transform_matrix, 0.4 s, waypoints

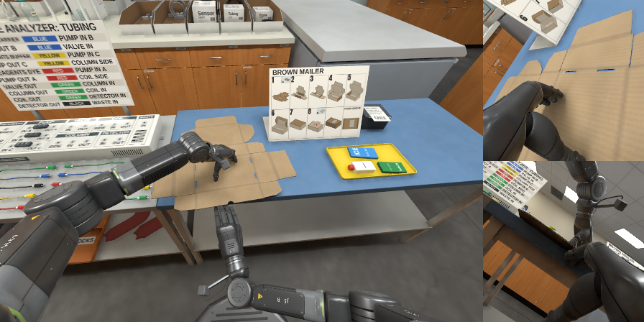R 390 52 744, 80 19 -57, 56 13 82, 96, tips 15 -12 123, 21 106 124, 4 105 126, -13 107 122, -28 104 102. L 576 34 816, 2 -1 -100, -78 62 -2, 96, tips 15 9 123, 21 -106 124, 4 -106 125, -12 -107 122, -28 -104 102. Base. Head -3 46. Camera 86 -4 1397, 67 -3 -74, -5 -100 0
right matrix: -0.227 0.559 0.798 0.390 0.974 0.132 0.185 0.052 -0.002 0.819 -0.574 0.744; gripper: 0.096; thumb: 0.015 -0.012 0.123; index: 0.021 0.106 0.124; middle: 0.004 0.105 0.126; ring: -0.013 0.107 0.122; little: -0.028 0.104 0.102
left matrix: -0.624 -0.782 0.019 0.576 -0.782 0.623 -0.012 0.034 -0.002 -0.023 -1.000 0.816; gripper: 0.096; thumb: 0.015 0.009 0.123; index: 0.021 -0.106 0.124; middle: 0.004 -0.106 0.125; ring: -0.012 -0.107 0.122; little: -0.028 -0.104 0.102
base: 0.000 0.000 0.000
head: -0.050 0.801

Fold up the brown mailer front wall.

right matrix: -0.231 0.568 0.790 0.394 0.973 0.135 0.187 0.042 0.000 0.812 -0.584 0.769; middle: 0.003 0.109 0.125
left matrix: -0.624 -0.782 0.008 0.575 -0.782 0.624 -0.003 0.036 -0.002 -0.008 -1.000 0.809; thumb: 0.016 0.007 0.124; middle: 0.004 -0.101 0.126; little: -0.028 -0.104 0.103
head: -0.052 0.800
